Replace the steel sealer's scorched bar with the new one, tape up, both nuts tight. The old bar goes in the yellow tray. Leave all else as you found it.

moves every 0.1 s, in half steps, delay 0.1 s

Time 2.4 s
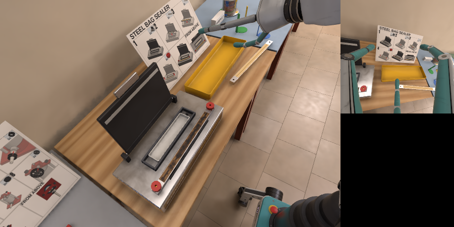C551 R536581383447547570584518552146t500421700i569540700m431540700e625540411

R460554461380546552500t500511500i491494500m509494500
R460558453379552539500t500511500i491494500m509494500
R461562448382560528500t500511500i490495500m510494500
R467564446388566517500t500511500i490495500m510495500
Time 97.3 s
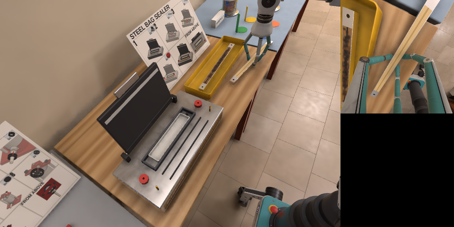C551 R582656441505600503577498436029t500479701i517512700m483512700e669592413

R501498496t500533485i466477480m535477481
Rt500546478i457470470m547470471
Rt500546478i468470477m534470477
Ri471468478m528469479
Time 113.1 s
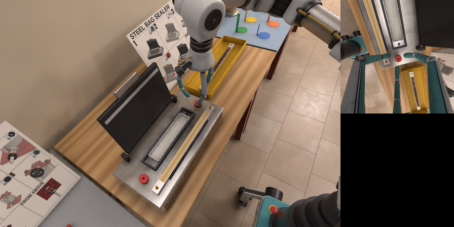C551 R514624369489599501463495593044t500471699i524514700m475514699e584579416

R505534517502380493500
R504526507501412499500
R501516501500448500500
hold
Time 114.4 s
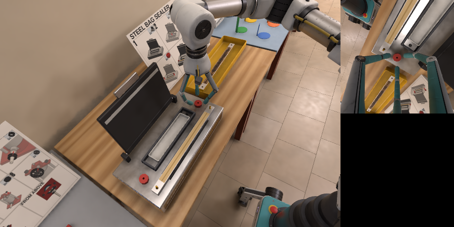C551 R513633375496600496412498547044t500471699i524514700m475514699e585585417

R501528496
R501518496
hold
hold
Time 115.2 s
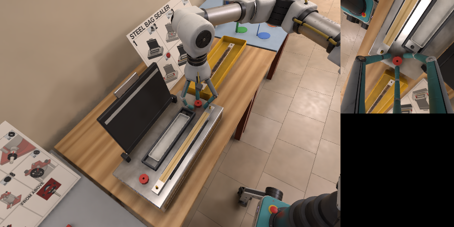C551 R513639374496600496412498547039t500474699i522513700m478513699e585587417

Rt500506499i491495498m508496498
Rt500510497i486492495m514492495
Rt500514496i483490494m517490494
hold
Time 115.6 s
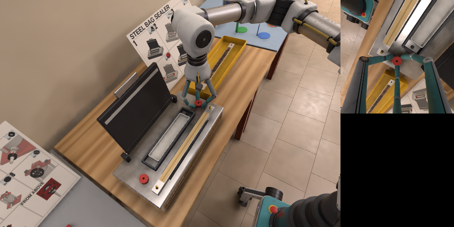C551 R513639374496600496412498547025t500481699i516509699m483510699e585588417

Ri484491494
Rt500510497m516491494
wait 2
R501486499
R503472497500498500500
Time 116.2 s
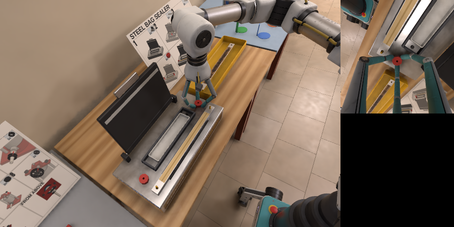C551 R513639374496600496412498547024t500482698i516509699m483509699e585588417

R506456494501484501500
R514446489501468501500
R529450478501446499500
R542462468501430499500i483492494m517492494
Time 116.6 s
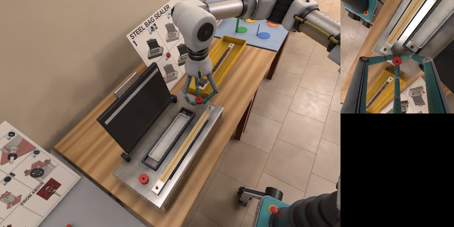C551 R514633374496600496408498538024t500482698i516509699m483509699e585585417

R547478463501420499500
R546490464500418500500
R536496471500430500500
R527498479499448499500e514502506
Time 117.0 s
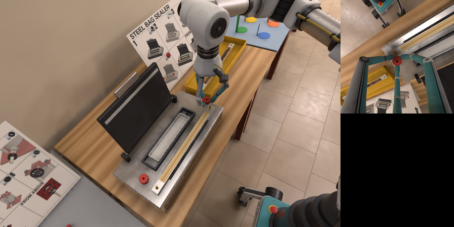C551 R519629369498600495400498498024t500482698i516509699m484510699e587584418

R517500486499470499500
hold
hold
hold
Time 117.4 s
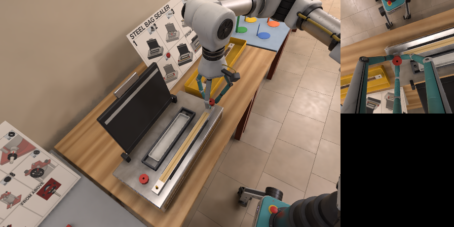C551 R521629367499600494402498480024t500482698i516509699m484510699e588584418

hold
R501500496
R501504496
R501508496
R500508497
R501506496
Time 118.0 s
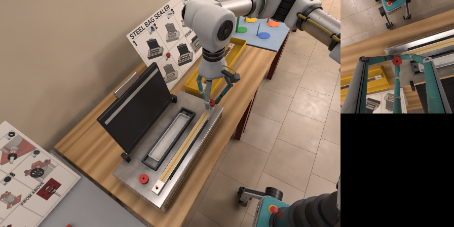C551 R521630367499600494402498480024t500482698i516509699m484510699e588585418

R501504496
Ri482493493m517492494
R503502497
R501500499
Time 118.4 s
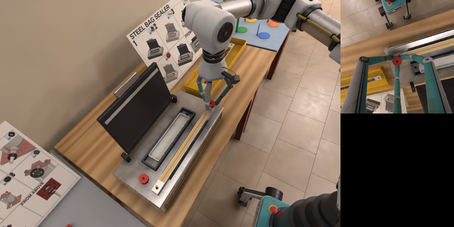C551 R521631367499600494402498480024t500482698i515509699m483510699e588585418

R500500500
R497500500
R496502499
R497502494
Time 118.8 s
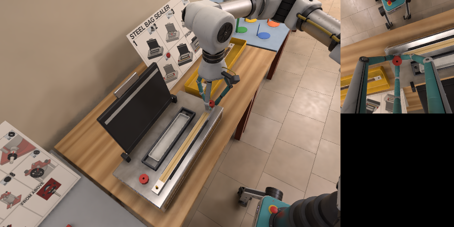C551 R521632367499600494402498480024t500482698i515509699m483510699e588585418

hold
hold
R503500497i483492494m518493494
hold
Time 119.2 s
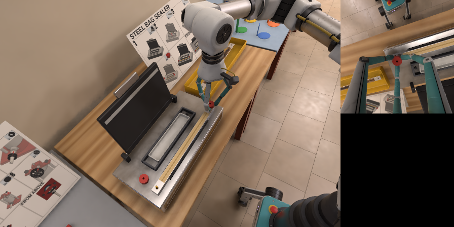C551 R521632367499600494402498480024t500482698i515509699m483510699e588586418

hold
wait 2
R500502497
R501506499501506501500
R501508499501544501500
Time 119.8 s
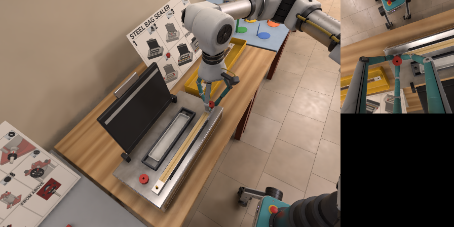C551 R521633367499600494402498480024t500482698i515509699m484510699e588586418

R501504499500586500500
R500500497500622500500
R500500497500638500500e508492503
R500500497500644500500t500508498i481494494m517491494
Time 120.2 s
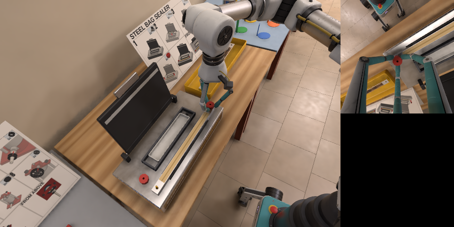C551 R522634367497600495401498514024t500482698i516509699m484511699e589586418

R501500499500646500500
R501500499500646500500
R501500499500646500500
R503500497500646500500e507492502
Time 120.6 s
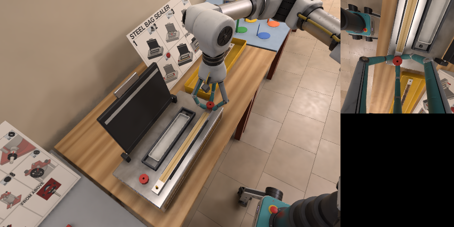C551 R525634366494600498440498580024t500482698i516509699m484511699e589585418

R503500497500646500500
R503500497500646500500
R503500497500646500500i480495493m516491494
R503500497500646500500e507490502
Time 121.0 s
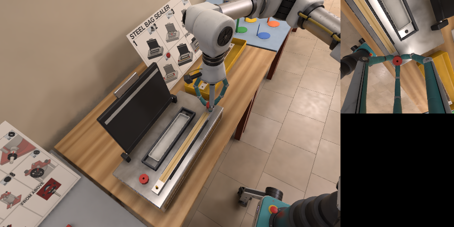C551 R526634362495600503514498599024t500482698i516509699m485511699e589583418

R503500497499648499500
R503498497499648499500
R503500497499646499500
R501500496501646499500
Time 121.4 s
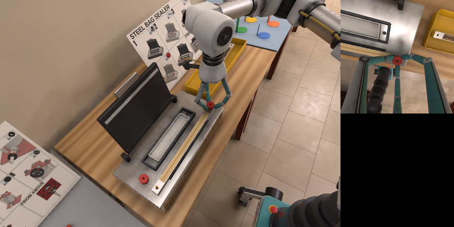C551 R524634360498600505581498559024t500482698i516510699m485510698e590582418

R501500496501646499500i481493493e504490501
R501498496501646499500
R501498496500646500500
R501498496500646500500
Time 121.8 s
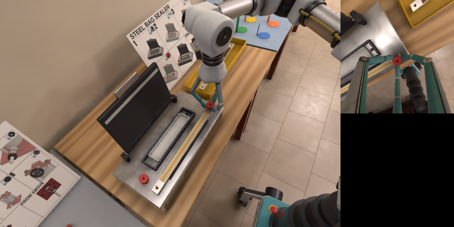C551 R521634359503600505599498484024t500481699i515510699m484510698e590580418

R501498496500646500500e506490500
R501498496500648500500
R501498496500648500500
R501500496500648500500t500507498i484494494m513494496
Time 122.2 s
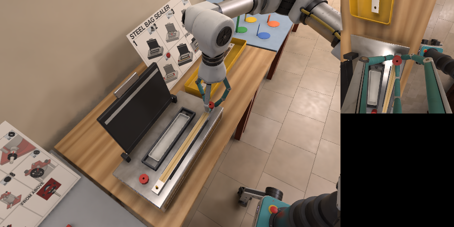C551 R518634361506600501558498419024t500481699i515510699m484510698e590578418

R500500497500646500500t500506498i486495495m512495496e506490500
R500498497500646500500t500505499i487495496m511495497
R500498497500638500500t500505499i490496497m509496497
R500498497500604500500t500502500i496499499m503499499
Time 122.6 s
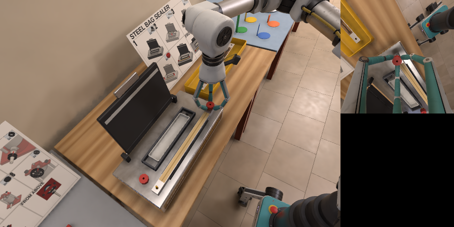C551 R517634364505600497483498401025t500481698i515510699m484510699e590577418

R500496497500554500500t500499500i500501500m499500500
R500496497500482500500i501501500m499500500
R500496497500420500500t500498500i501501500m499500500e506504503
R500496497500376500500t500498500i501501500m498501500
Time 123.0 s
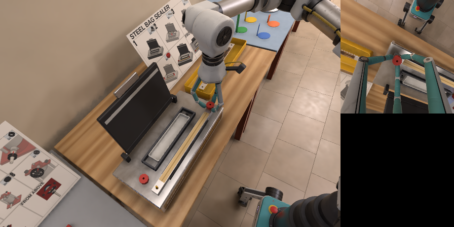C551 R518633366503600495446498416028t500480699i517510699m482511699e590576418

R503496497500358500500t500495500i504503500m496503500
R503498497500350500500t500495500i505503500m495503500
R501498499500350500500
R500498497500348500500i503501500
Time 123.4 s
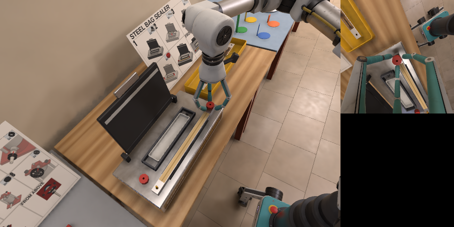C551 R518633363506600498512498401037t500475699i521513699m478513699e590577418

R500498497500348500500t500499500e503508503
R501498496501348501500
R501498496501350501500
R501496496501350501500
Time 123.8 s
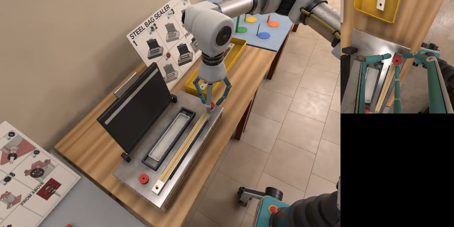C551 R519633360505600503581497442042t500473699i523514699m477514699e590579418

R500498497500350500500
R500498497500348500500
R500498497500348500500t500500501m500500501e501512501
R501498499500348500500
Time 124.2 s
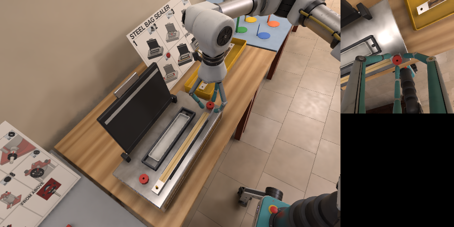C551 R522633359501600505598498519042t500473699i524514699m477514699e589581418

R503498497500348500500
R500498497500348500500
R500498497500348500500e501510501
R500498497500350500500
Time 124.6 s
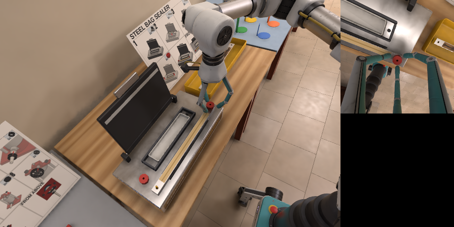C551 R525633361497600504553498585042t500473700i524514699m477514700e589583418

R501498496500350500500
R501498496500350500500
R500498497500348500500e507510504
R501498499500348500500
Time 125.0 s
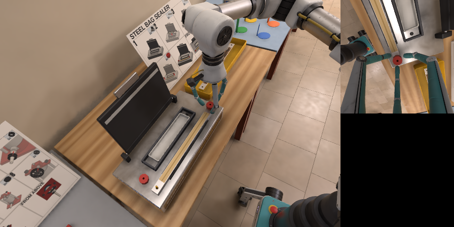C551 R526633364495600501475498597042t500473700i524514699m477514700e589584418

R500498497500348500500
R501498499500348500500
R500498497500348500500t500504500i499499501m503498500
R500498497500348500500t500506500i494496501m505497500e506506503
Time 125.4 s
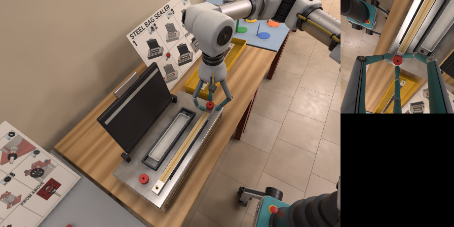C551 R524633367496600496412498547042t500473700i524514699m477514700e588585418

R501498496500356500500t500506499i491494500
R500496497500394500500t500506500i495497500m505497500
Rt500505500i496498500m505497500
R501498499t500504499i495496498m506496498
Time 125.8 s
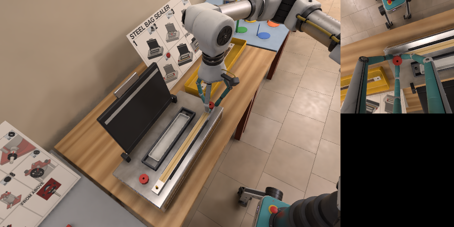C551 R521633367499600494404498472028t500480699i517511700m482511700e588586418

Rt500507497i488492496m511494496
Rt500508496i487491494m512494495
Rt500508497
R501496496500524500500i487491495m513495496
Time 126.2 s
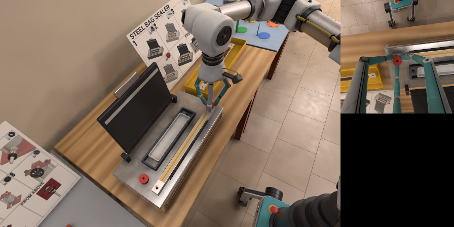C551 R520634367500600494407498463025t500482698i516510699m483509699e588587418

R501496496500568500500t500508498m513495496
R501496496500610500500
R501496496500636500500m512493496
R501496496500646500500i486491495e508492503
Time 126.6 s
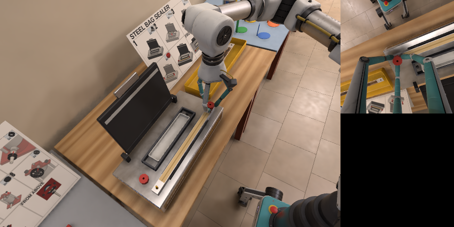C551 R522634368498600494400498498025t500482699i516510699m484510699e588586418

R501496496500650500500t500509497m512492495
R501496496500650500500i485491494
R501496496500650500500t500510497i484491494
R501496496500650500500m512491495e507490502
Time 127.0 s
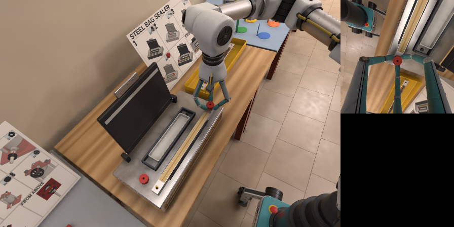C551 R525634366495600497429498570025t500482698i517510699m485510699e589585418

R501496496500652500500i483491494m513491495
R501496496500652500500t500510497
R501496496500652500500t500511497
R500496497500652500500m514491495
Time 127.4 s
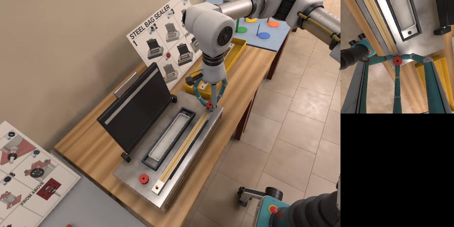C551 R526634363495600502503498600024t500482698i516510699m485510699e589584418

R500496497500652500500i482490493e507488502
R500496497500652500500m514491494
R503496497500650500500
R503496497500650500500
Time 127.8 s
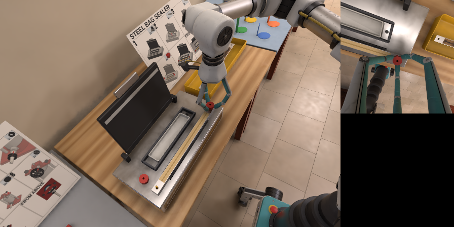C551 R524634360498600505575498566024t500482699i516510699m485510699e589582418

R503496497500650500500
R503496497501652499500e507486502
R501496496501652499500
R500494497500652500500
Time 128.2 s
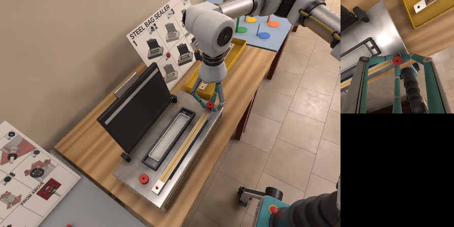C551 R521634359502600505600498491024t500481699i516509699m485509699e590581418

R501494496500652500500
R503494497500652500500
R503496497500652500500e507492502
R503496497500650500500
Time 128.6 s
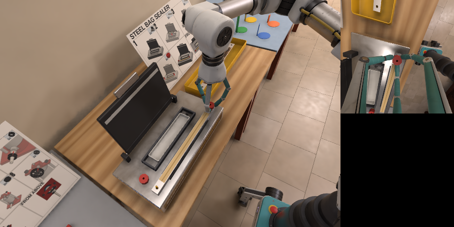C551 R518634361505600502561498421024t500481699i516509699m484509699e590579418

R503496497500650500500
R503496497500650500500e510486502
R501494496500652500500
R501494496500628500500t500506498i492495497m508496497
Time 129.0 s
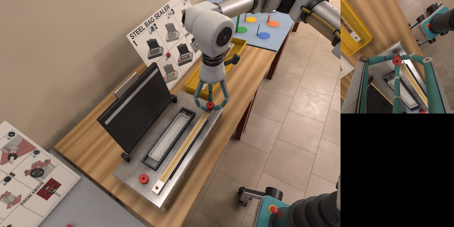C551 R517634364505600497485498401024t500481699i515510699m484509699e590577418

R503496497500586500500t500499500i500499500m500499500
R501496496500520500500i501500500m499500500
R501496496500448500500t500498500i501501500m499501500
R500498497500394500500t500498500i501501500m499501500
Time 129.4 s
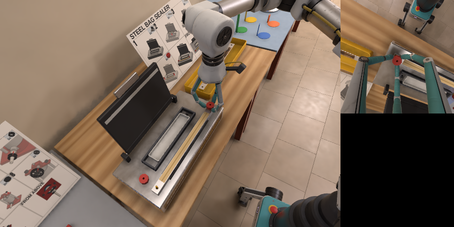C551 R518634365503600496446498416028t500480699i517510699m482510699e591575418

R500498497500364500500t500497500i502501500m499501500e503510503
R501498499500354500500t500495500i506503500m495503500
R501498499500350500500t500495500
R500498497500350500500i504502500m497502500
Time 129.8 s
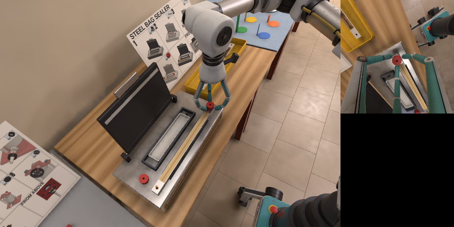C551 R518633363506600498512498401037t500475699i521513699m478512699e590577418

R500498497500350500500m499501500
R500498497500350500500i501500500
R500498497500348500500e503510503
R500498497500348500500
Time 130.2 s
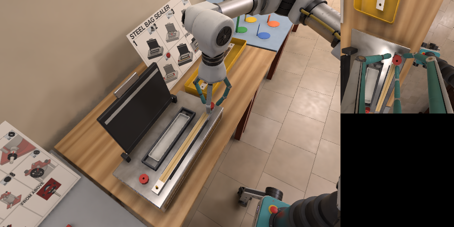C551 R519633360505600503581497441042t500473699i523514699m476513699e590579418

R500498497501348501500
R501498496501348501500
R501498496500348500500
R501498496500348500500e501510501
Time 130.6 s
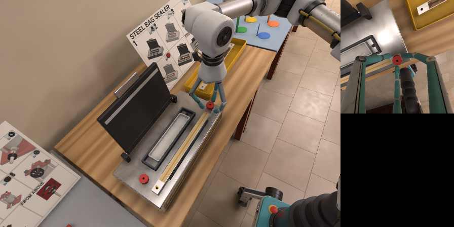C551 R522634359501600506598498519042t500473699i524514699m476513699e589581418

R500498497500350500500
R500498497500350500500
R501496499500350500500
R501498499500348500500
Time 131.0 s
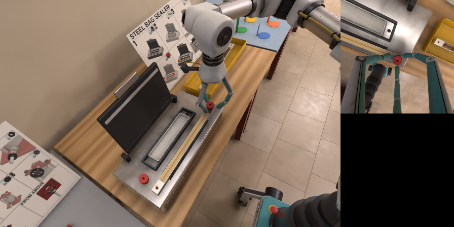C551 R525634361497600505553498585042t500473699i524514699m476513699e589582418

R500498497500348500500e506510503
R500498497500348500500
R503498497500348500500
R503498497500348500500
